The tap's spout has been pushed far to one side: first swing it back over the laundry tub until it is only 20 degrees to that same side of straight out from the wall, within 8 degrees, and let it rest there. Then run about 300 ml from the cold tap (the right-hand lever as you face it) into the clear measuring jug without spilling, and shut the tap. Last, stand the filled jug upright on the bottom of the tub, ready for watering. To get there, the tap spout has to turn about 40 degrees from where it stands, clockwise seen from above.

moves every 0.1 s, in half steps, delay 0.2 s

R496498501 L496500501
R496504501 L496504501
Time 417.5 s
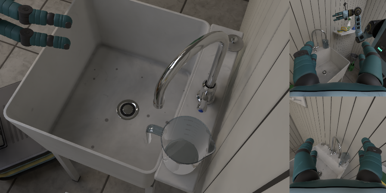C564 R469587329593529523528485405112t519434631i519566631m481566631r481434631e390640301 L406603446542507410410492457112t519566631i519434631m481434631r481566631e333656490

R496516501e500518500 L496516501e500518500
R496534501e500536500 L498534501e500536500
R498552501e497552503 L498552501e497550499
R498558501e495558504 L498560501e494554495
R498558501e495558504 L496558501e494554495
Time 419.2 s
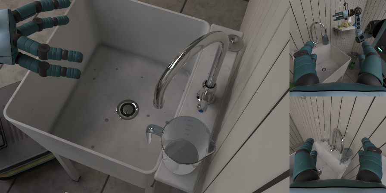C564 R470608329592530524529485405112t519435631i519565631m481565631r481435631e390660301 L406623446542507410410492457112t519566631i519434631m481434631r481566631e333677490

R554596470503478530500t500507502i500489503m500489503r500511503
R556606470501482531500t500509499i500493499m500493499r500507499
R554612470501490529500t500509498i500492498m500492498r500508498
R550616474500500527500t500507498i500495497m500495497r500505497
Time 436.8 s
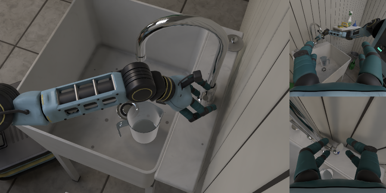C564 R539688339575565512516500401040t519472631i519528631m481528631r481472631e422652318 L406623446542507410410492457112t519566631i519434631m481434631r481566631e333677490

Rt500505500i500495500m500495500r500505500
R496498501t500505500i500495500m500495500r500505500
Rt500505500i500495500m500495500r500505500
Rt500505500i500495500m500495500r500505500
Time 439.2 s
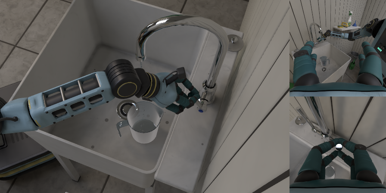C564 R529690343576564512516500401000t519498628i519507631m481505630r481495630e414656313 L406623446542507410410492457112t519566631i519434631m481434631r481566631e333677490

hold
hold
hold
hold
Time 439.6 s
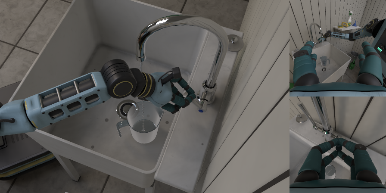C564 R528691343575565512516500401000t519498628i519507631m481505630r481495630e413656312 L406623446542507410410492457112t519566631i519434631m481434631r481566631e333677490

hold
hold
hold
hold
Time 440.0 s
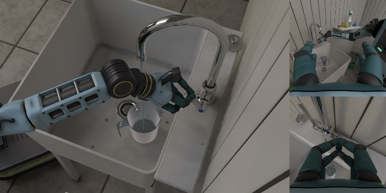C564 R528691343575565512516500401000t519498628i519507631m481505630r481495630e413656312 L406623446542507410410492457112t519566631i519434631m481434631r481566631e333677490

hold
hold
hold
hold
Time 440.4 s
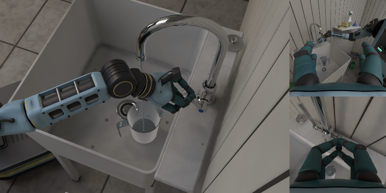C564 R528691343575565512516500401000t519498628i519507631m481505630r481495630e413656312 L406623446542507410410492457112t519566631i519434631m481434631r481566631e333677490

hold
hold
hold
hold
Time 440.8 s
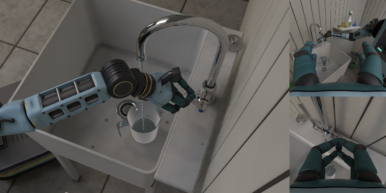C564 R528691343575565512516500401000t519498628i519507631m481505630r481495630e413656312 L406623446542507410410492457112t519566631i519434631m481434631r481566631e333677490

hold
hold
hold
hold
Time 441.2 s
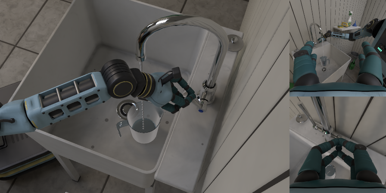C564 R528691343575565512516500401000t519498628i519507631m481505630r481495630e413656312 L406623446542507410410492457112t519566631i519434631m481434631r481566631e333677490

hold
hold
hold
hold
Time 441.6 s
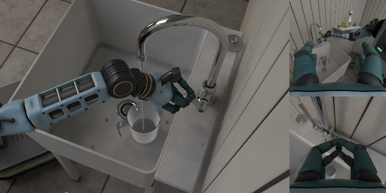C564 R528691343575565512516500401000t519498628i519507631m481505630r481495630e413656312 L406623446542507410410492457112t519566631i519434631m481434631r481566631e333677490

hold
hold
hold
hold
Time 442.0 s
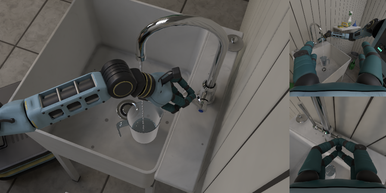C564 R528691343575565512516500401000t519498628i519507631m481505630r481495630e413656312 L406623446542507410410492457112t519566631i519434631m481434631r481566631e333677490

hold
hold
hold
hold
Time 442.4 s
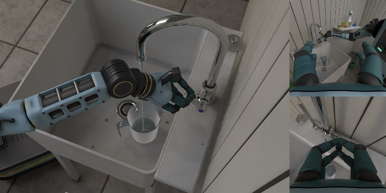C564 R528691343575565512516500401000t519498628i519507631m481505630r481495630e413656312 L406623446542507410410492457112t519566631i519434631m481434631r481566631e333677490

hold
hold
hold
hold
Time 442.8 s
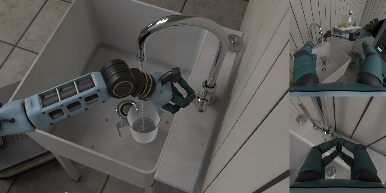C564 R528691343575565512516500401000t519498628i519507631m481505630r481495630e413656312 L406623446542507410410492457112t519566631i519434631m481434631r481566631e333677490

hold
hold
hold
hold
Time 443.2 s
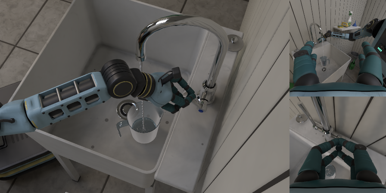C564 R528691343575565512516500401000t519498628i519507631m481505630r481495630e413656312 L406623446542507410410492457112t519566631i519434631m481434631r481566631e333677490

hold
hold
hold
hold
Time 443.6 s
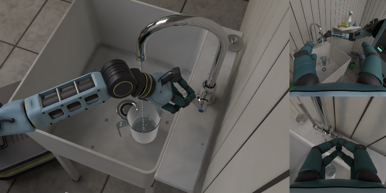C564 R528691343575565512516500401000t519498628i519507631m481505630r481495630e413656312 L406623446542507410410492457112t519566631i519434631m481434631r481566631e333677490

hold
hold
hold
hold
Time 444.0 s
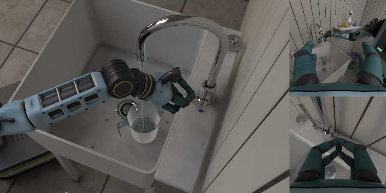C564 R528691343575565512516500401000t519498628i519507631m481505630r481495630e413656312 L406623446542507410410492457112t519566631i519434631m481434631r481566631e333677490

hold
hold
hold
hold
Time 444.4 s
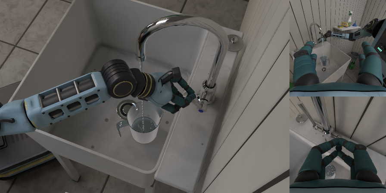C564 R528691343575565512516500401000t519498628i519507631m481505630r481495630e413656312 L406623446542507410410492457112t519566631i519434631m481434631r481566631e333677490

hold
hold
hold
hold
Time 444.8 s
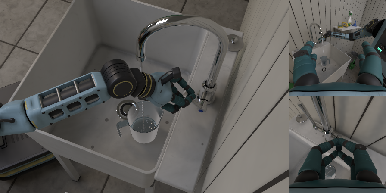C564 R528691343575565512516500401000t519498628i519507631m481505630r481495630e413656312 L406623446542507410410492457112t519566631i519434631m481434631r481566631e333677490

hold
hold
hold
hold
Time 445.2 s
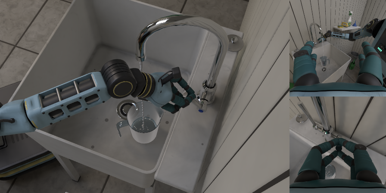C564 R528691343575565512516500401000t519498628i519507631m481505630r481495630e413656312 L406623446542507410410492457112t519566631i519434631m481434631r481566631e333677490

hold
hold
hold
hold
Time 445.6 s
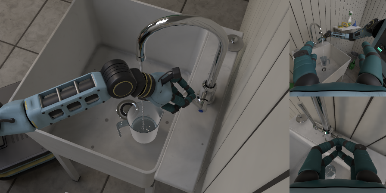C564 R528691343575565512516500401000t519498628i519507631m481505630r481495630e413656312 L406623446542507410410492457112t519566631i519434631m481434631r481566631e333677490

hold
hold
hold
hold
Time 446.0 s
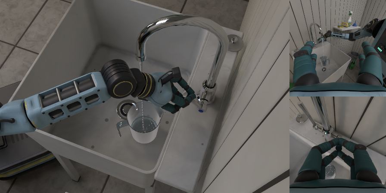C564 R528691343575565512516500401000t519498628i519507631m481505630r481495630e413656312 L406623446542507410410492457112t519566631i519434631m481434631r481566631e333677490

hold
hold
hold
hold
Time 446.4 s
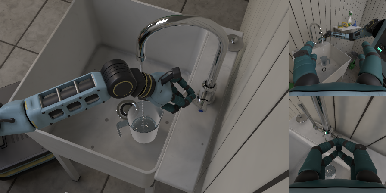C564 R528691343575565512516500401000t519498628i519507631m481505630r481495630e413656312 L406623446542507410410492457112t519566631i519434631m481434631r481566631e333677490

hold
hold
hold
hold
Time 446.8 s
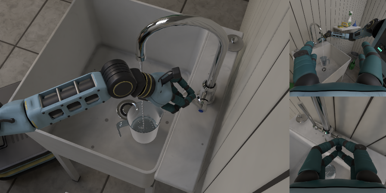C564 R528691343575565512516500401000t519498628i519507631m481505630r481495630e413656312 L406623446542507410410492457112t519566631i519434631m481434631r481566631e333677490

hold
hold
hold
hold
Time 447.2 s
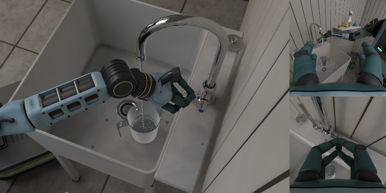C564 R528691343575565512516500401000t519498628i519507631m481505630r481495630e413656312 L406623446542507410410492457112t519566631i519434631m481434631r481566631e333677490

hold
hold
hold
hold
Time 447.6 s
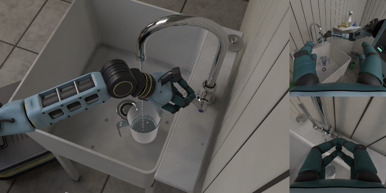C564 R528691343575565512516500401000t519498628i519507631m481505630r481495630e413656312 L406623446542507410410492457112t519566631i519434631m481434631r481566631e333677490

R496502501
R505494496
R515486493
R527474487t500516491
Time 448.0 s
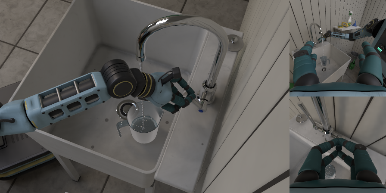C564 R528691343575565512516500401000t519498628i519507631m481505630r481495630e414656312 L406623446542507410410492457112t519566631i519434631m481434631r481566631e333677490

R538466486
R543466484
R549468482
R546478486
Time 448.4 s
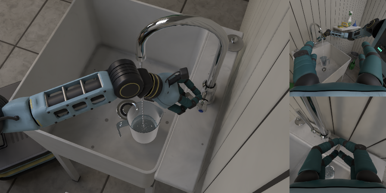C564 R533687341574566512516500401000t519498629i519507631m481505630r481495630e418654315 L405623446542507410410492457112t519566631i519434631m481434631r481566631e333677490

R538486488
R525490494
hold
R516492497
